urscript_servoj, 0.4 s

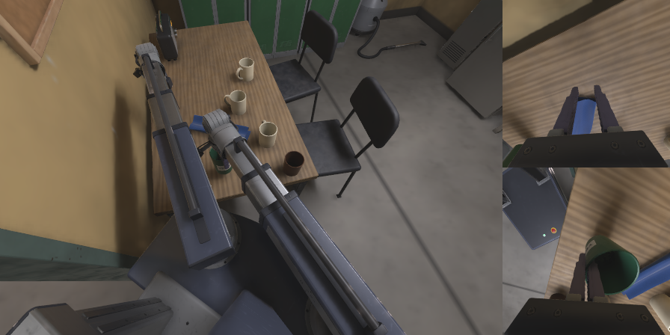R joints -63 67 77 0 -90 93, 298 315 114, 0 0 -100, 50 87 0, 3. L joints 55 124 134 0 -90 -117, 431 707 114, 0 0 -100, 89 47 0, 30. Torso joints 604. Camera 16 35 796, 41 25 -88, 51 -86 0
servoj([-1.0986, 0.067, 0.077, -0.0048, -1.5722, 1.6231]) # right
rq_move(245) # right
servoj([0.9526, 0.124, 0.134, 0.0011, -1.5724, -2.0394]) # left
rq_move(158) # left
set_torso([0.604])

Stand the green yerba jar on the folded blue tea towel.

servoj([-1.0869, 0.101, 0.111, -0.0049, -1.5699, 1.6113]) # right
rq_move(255) # right
